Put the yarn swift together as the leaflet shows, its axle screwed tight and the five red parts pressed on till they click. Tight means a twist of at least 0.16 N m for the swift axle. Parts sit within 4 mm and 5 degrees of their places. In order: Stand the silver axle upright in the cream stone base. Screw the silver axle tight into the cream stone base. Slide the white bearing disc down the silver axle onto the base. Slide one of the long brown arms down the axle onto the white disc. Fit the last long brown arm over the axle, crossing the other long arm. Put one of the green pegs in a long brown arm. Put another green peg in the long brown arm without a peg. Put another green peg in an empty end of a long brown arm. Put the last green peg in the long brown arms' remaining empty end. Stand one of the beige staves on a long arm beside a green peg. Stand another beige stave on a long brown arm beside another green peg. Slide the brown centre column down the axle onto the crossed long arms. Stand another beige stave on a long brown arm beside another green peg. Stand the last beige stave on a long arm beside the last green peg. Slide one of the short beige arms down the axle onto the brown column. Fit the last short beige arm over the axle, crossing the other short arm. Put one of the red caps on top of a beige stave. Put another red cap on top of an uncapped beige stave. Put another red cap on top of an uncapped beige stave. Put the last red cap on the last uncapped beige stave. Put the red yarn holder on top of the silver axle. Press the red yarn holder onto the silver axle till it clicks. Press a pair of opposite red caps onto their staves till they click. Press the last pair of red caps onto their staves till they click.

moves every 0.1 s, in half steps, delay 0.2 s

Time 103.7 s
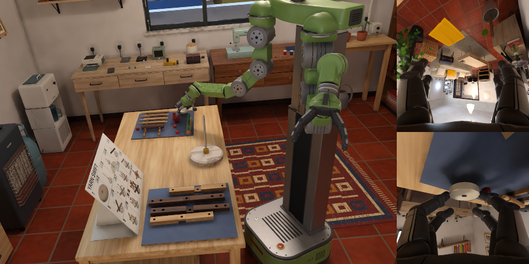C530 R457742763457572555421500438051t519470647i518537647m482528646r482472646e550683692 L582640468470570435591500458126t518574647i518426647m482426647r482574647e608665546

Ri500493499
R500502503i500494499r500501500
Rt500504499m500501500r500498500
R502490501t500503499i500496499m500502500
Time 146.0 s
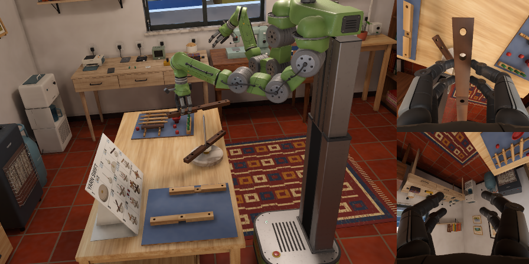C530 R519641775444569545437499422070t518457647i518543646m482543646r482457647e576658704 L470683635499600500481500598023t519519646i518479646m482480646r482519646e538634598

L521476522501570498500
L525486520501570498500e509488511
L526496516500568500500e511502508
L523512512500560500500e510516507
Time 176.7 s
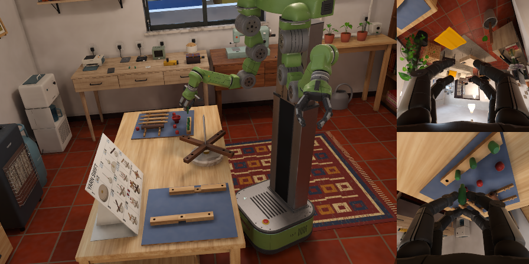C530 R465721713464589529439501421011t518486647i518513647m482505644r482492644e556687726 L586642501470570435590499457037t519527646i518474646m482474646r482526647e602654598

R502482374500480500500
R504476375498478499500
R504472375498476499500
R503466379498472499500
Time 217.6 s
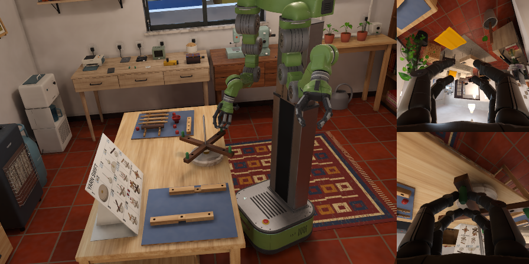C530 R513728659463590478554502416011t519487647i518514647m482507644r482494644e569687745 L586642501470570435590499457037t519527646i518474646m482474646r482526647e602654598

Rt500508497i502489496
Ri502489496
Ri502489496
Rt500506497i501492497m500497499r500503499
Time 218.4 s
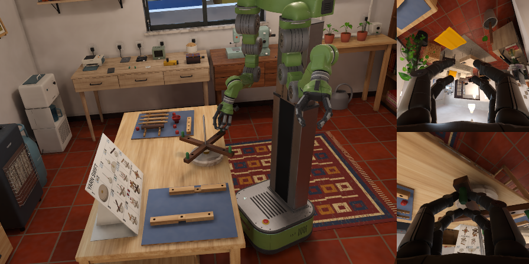C530 R513729659463590478554502416013t518486647i518515647m482507644r482493644e569687745 L586642501470570435590499457037t519527646i518474646m482474646r482526647e602654598

Rt500498500i500502500m500503500r500497500
Rt500494500i500505500m500507501r500493501
Rt500492500i500507500m500511502r500488502
Ri500505500m500511502r500489502
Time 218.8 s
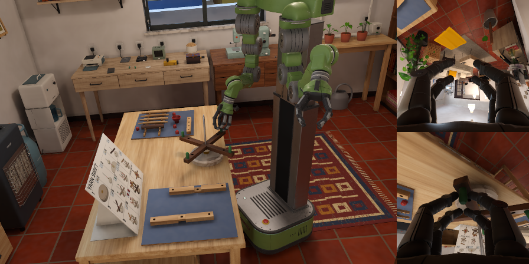C530 R513729659463590478554502416017t518484647i518517647m482510644r482491644e569687745 L586642501470570435590499457037t519527646i518474646m482474646r482526647e602654598

hold
Rm500505501r500495501
hold
R500500503
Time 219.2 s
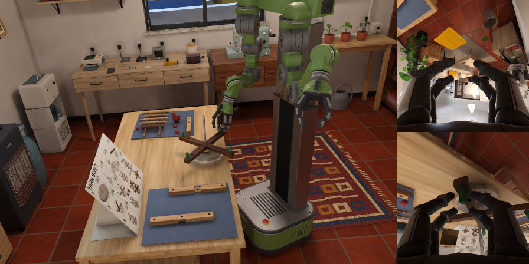C530 R513729659463590478554502416030t518477647i518523647m482522646r482478646e569687745 L586642501470570435590499457037t519527646i518474646m482474646r482526647e602654598

R500482503
R498464503
R495450506502494501500
R491446513509488501500
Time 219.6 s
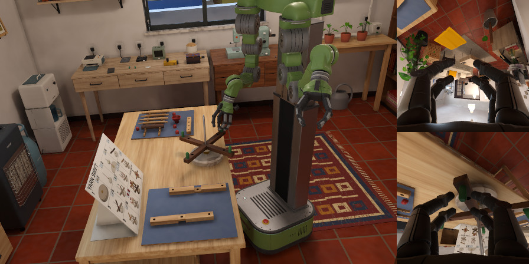C530 R513725659463590478554502416030t518477647i518523647m482523647r482477647e569686744 L586642501470570435590499457037t519527646i518474646m482474646r482526647e602654598

R472444536519474504500
R448448559530462507500
R427462581535452506500
R413476593539448504500
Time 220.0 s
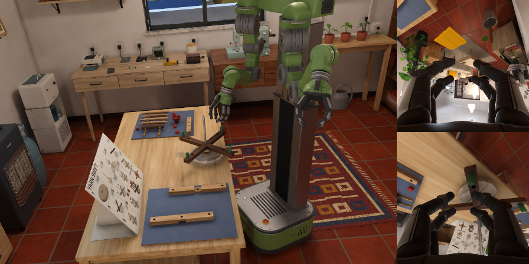C530 R508713665464592482568513427030t518477647i518523647m482523647r482477647e569685740 L586642501470570435590499457037t519527646i518474646m482474646r482526647e602654598

R406488597539444501500
R404492599536444498500
R402492602534444497500
R404488603533442495500
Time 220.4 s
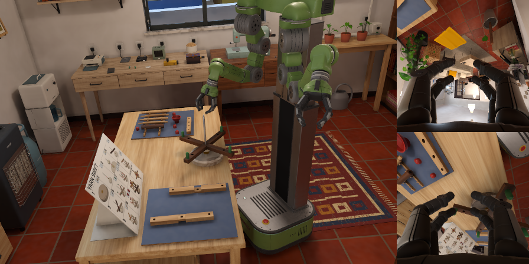C530 R490709684468595492589527464030t518477647i518523647m482523647r482477647e567682732 L586642501470570435590499457037t519527646i518474646m482474646r482526647e602654598

R405482602530442492500
R406478603529440491500
R406476600525438489500
R408476597524438488500
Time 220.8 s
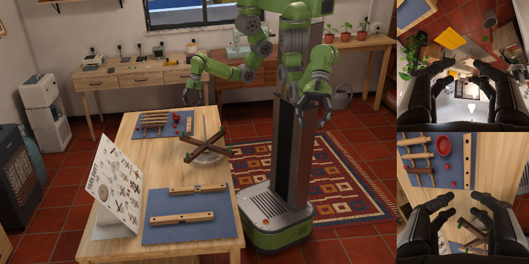C530 R470705704476597500597524509030t518477647i518523647m482523647r482477647e553677726 L586642500470570435590499457037t519527646i518474646m482474646r482526647e602654598

R408472594521436485500
R409472595518434486500
R408472597515430486500
R408474597511428485500
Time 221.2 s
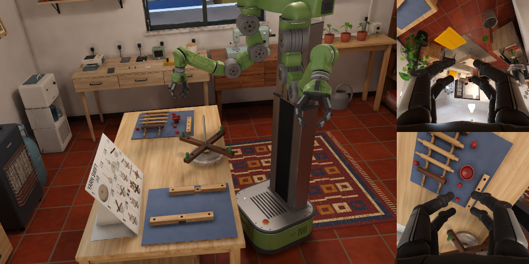C530 R450699726486599505580508559030t518477647i518523647m482523647r482477647e533666727 L586642501470570435590499457037t519527646i518474646m482474646r482526647e602654598

R408472597506426485500
R408470601505426486500
R410470601501430488500
R413470597497434490500
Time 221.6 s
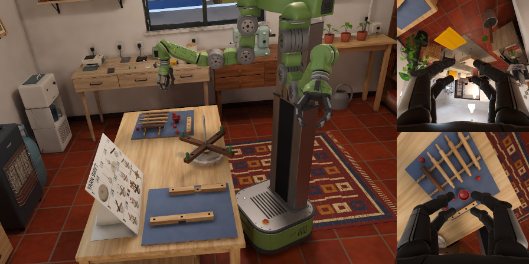C530 R431693746496600504540498592031t518477647i518523647m482523647r482477647e510650735 L586642501470570435590499457037t519527646i518474646m482474646r482526647e602654598

R416474590496446495500
R421478576497460498500
R439482557499474502500e442444520 Le502496484
R456488540500484503500
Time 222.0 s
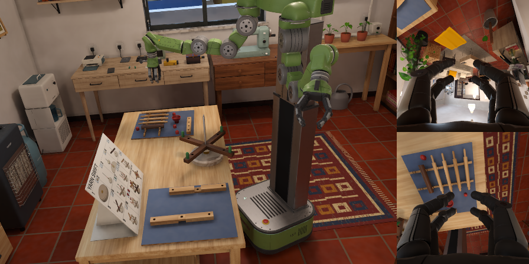C530 R417688761501600500509500600030t518477647i518523647m482523647r482477647e490632746 L586642501470570435590499457037t519527646i518474646m482474646r482526647e602654598

R476498522
hold
hold
hold
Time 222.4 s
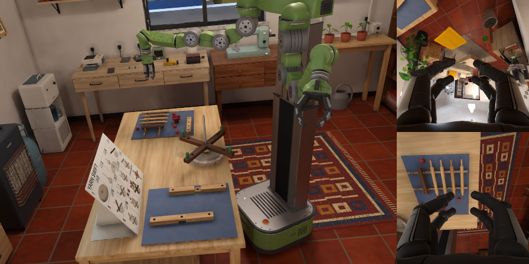C530 R412686766500600500502500600030t518477647i518523647m482523647r482477647e485626749 L586642501470570435590499457037t519527646i518474646m482474646r482526647e602654598

hold
R496508505 L501506506
R496516505e502518484 L501514506e502514484
R498528503e502530484 L501526506e502526484
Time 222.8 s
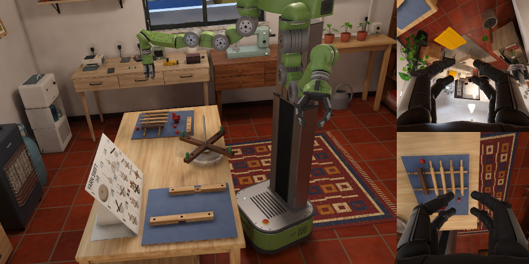C530 R411687766500600500502500600030t518477647i518523647m482523647r482477647e485626749 L586643501470570435590499457037t519527646i518474646m482474646r482526647e602654598

R498540503e502540484 L501538506e502536484
R498546503e501546486 L500544503e502544484
R498556503e501554486 L502554504e502552484
R498564503e501558486 L501560506e501556488
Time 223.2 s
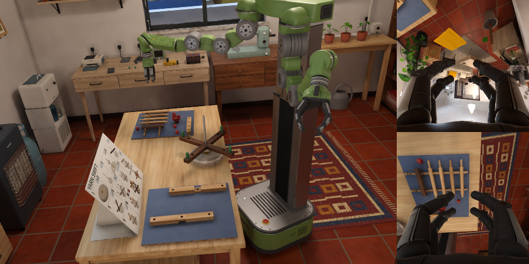C530 R411693766500600501502499600030t518477647i518523647m482523647r482477647e485634749 L586650501470570435590499457037t519527646i518474646m482474646r482526647e602661598

R498560503e501554486 L501556506e501552488
R498554503e501552486 L501552506e502548487
R496548505e501548486 L501548506e501546486
R498550503e501548486 L502548504e502546484
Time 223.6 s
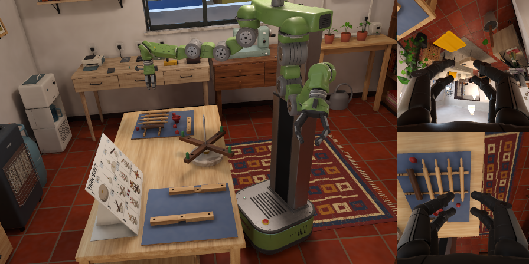C530 R411705766500600500502500600030t518477647i518523647m482523647r482477647e485645749 L586661501470570435590499457037t519527646i518474646m482474646r482526647e602672599

R498548503e501548486 L502546504e502544484
R498548503e501548486 L501546506e501544486
R496548505e499546487 L501544506e501544486
R496550505e499548487 L501548506e502546487
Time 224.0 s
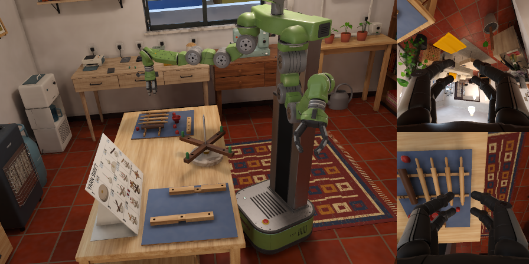C530 R412715766500600501502499600030t518477647i518523647m482523647r482477647e485655749 L586671501470570435590499457037t519527646i518474646m482474646r482526647e602682598

R499550504e501548486 L502548504e502546487
R499548504e501546486 L502546504e501544486
R498544503e499544487 L502540504e501540486
R498544503e499544487 L501542506e502540487
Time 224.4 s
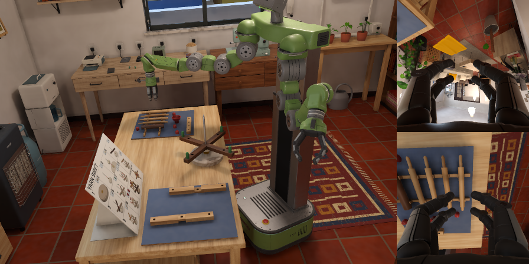C530 R412726766500600501502499600030t518477647i518523647m482523647r482477647e485665749 L586682501470570435590499457037t519527646i518474646m482474646r482526647e602692598

R498544503e499542487 L501542506e501540488
R498544503e499540487 L501542506e501540486
R498544503e499540487 L502540504e501540486
R498542503e499542487 L500540503e501538486
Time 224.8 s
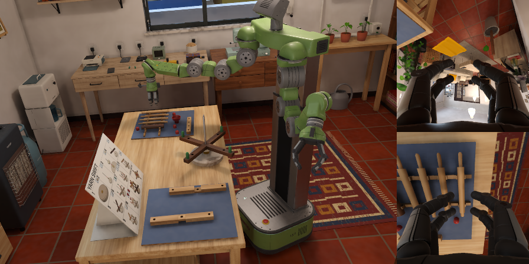C530 R412734766500600500502500600030t518477647i518523647m482523647r482477647e485674748 L586691501470570435590499457037t519527646i518474646m482474646r482526647e602701598

R498538503e499538487 L500534503e501534486
R498526503e499530487 L501524506e500528483
R498516503e499518487 L501512506e501518481
Re499510487 L502504504e502508484
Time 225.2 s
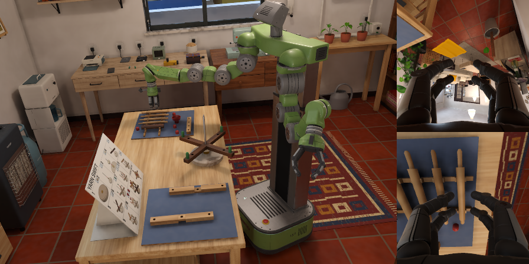C530 R411741766500600501502499600030t518477647i518523647m482523647r482477647e485681748 L586697501470570435590499457037t519527646i518474646m482474646r482526647e602708598

Le502500487
hold
hold
hold
R498512499498500499500
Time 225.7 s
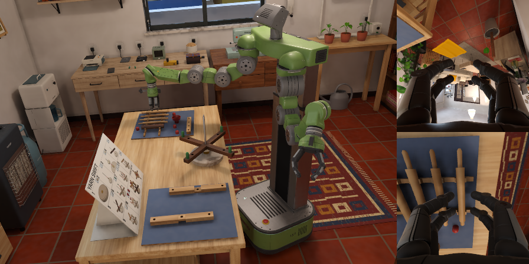C530 R412741766500600501502499600030t518477647i518523647m482523647r482477647e485682748 L586697501470570435590499457037t519527646i518474646m482474646r482526647e602709597

R500522497
R498530499
R498532503
R498528503
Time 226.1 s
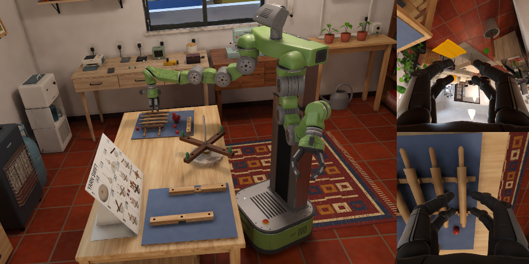C530 R412744765501600500502500600030t518477647i518523647m482523647r482477647e485684748 L586697501470570435590499457037t519527646i518474646m482474646r482526647e602709597

R496524502
R496516502
hold
hold
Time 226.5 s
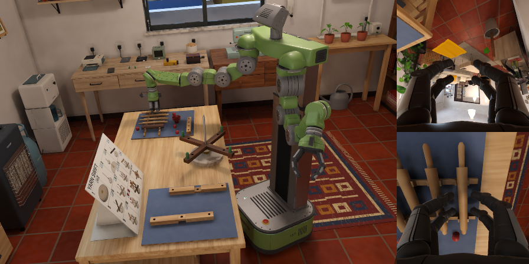C530 R412749765501600500502500600030t518477647i518523647m482523647r482477647e485686748 L586697501470570435590499457037t519527646i518474646m482474646r482526647e602709597

hold
Rt500506500i500493500m500494500r500506500
Rt500512500i500488500m500489500r500511500
Rt500503499i500495498m500496499r500504499
Rt500508497i500487495m500488496r500512496
Rt500513494i500481491m500481492r500519492
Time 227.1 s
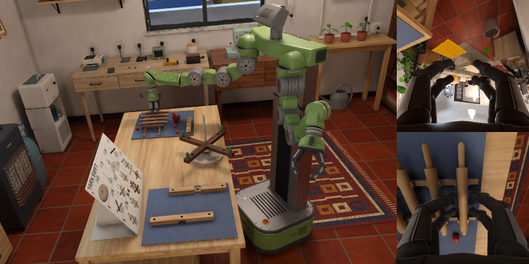C530 R412749765501600500502500600016t518484647i518516647m482516647r482484647e485686748 L586697501470570435590499457037t519527646i518474646m482474646r482526647e602709597

Rt500516493i500479491m500478490r500522490
Rm500479491
hold
Rt500514494
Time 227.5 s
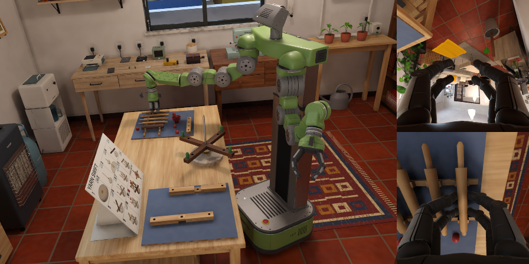C530 R412749765501600500502500600012t518486645i518514645m482514646r482486645e485686748 L586697501470570435590499457037t519527646i518474646m482474646r482526647e602709597

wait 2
R498490503
R498476503
R500466503
R502466501
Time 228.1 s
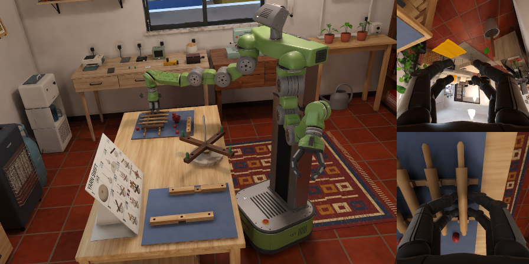C530 R411747765500600500502500600012t518486645i518514645m482514646r482486645e485685748 L586697501470570435590499457037t519527646i518474646m482474646r482526647e602709597

R500478503
hold
hold
hold
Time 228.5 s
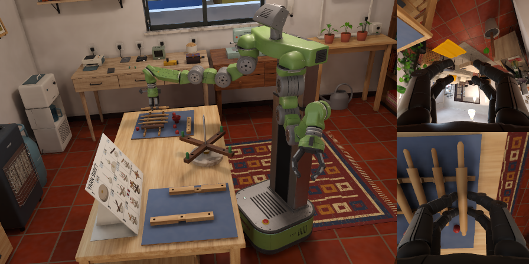C530 R412741765500600500502500600012t518486645i518514645m482514646r482486645e486683748 L586697501470570435590499457037t519527646i518474646m482474646r482526647e602709597

hold
R499482502499498502500
R496460495501500506500
R491446474506502516500
R489444447510502527500
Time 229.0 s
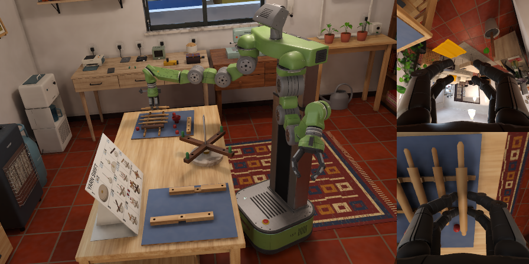C530 R412738765499600500501500600012t518486645i518514645m482514646r482486645e486682748 L586697501470570435590499457037t519527646i518474646m482474646r482526647e602709597

R486448413514502535500
R487456387518504540500
R496466372517504542500
R506472369514504539500
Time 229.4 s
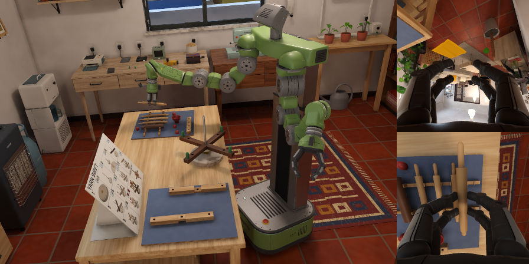C530 R409727751479597508504492600012t518486645i518514645m482514646r482486645e496692736 L586697501470570435590499457037t519527646i518474646m482474646r482526647e602709597

R516476371510504537500
R522476373508502533500
R530474376505502531500
R537472376502502528500
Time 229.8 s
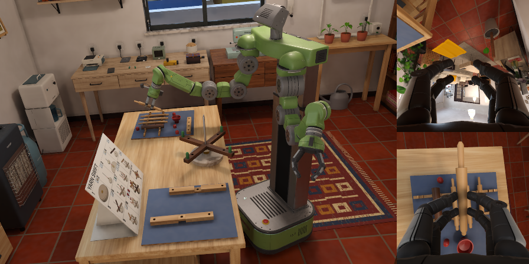C530 R410720724453586519510484598012t518486645i518514645m482514646r482486645e508705721 L586697500470570435590499457037t519527646i518474646m482474646r482526647e602709597

R543472378501502526500
R548472379500500524500
R550472379495500524500
R551470381494500523500
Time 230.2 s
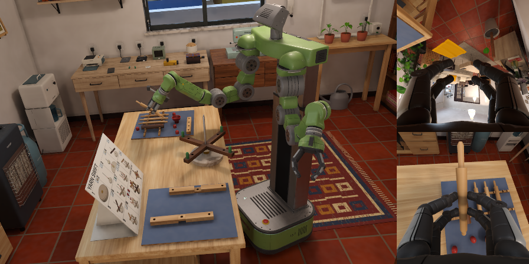C530 R419712695435573521515485598012t518486645i518514645m482514646r482486645e518710710 L586697501470570435590499457037t519527646i518474646m482474646r482526647e602709597

R552468383495502521500
R557468383495502521500
R557468386495500521500
R557468390495498521500
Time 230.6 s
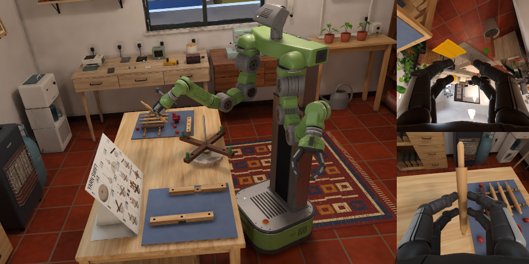C530 R428706672426564520518491598012t518486645i518514645m482514646r482486645e525711699 L586697501470570435590499457037t519527646i518474646m482474646r482526647e602709597

R558468392492498521500
R563470392492498521500
R565468392492498521500
R567470393492498521500
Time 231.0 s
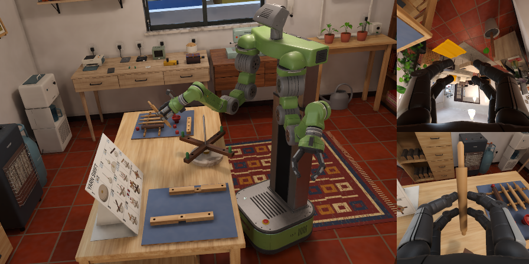C530 R439699648416552517518498598012t518486645i518514645m482514646r482486645e531710689 L586697501470570435590499457037t519527646i518474646m482474646r482526647e602709597

R569472394494496523500
R571474398494492523500i500481492m500479490
R577478400495488524500
R581484405496484526500
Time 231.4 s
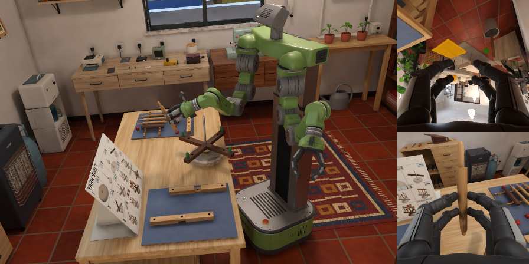C530 R455691622408537512515506599012t518486645i518514645m482514646r482486645e539708678 L586697500470570435590499457037t519527646i518474646m482474646r482526647e602709597

R578500426501476530500
R573520454502468531500
R557552489505460531500
R540576516506460529500
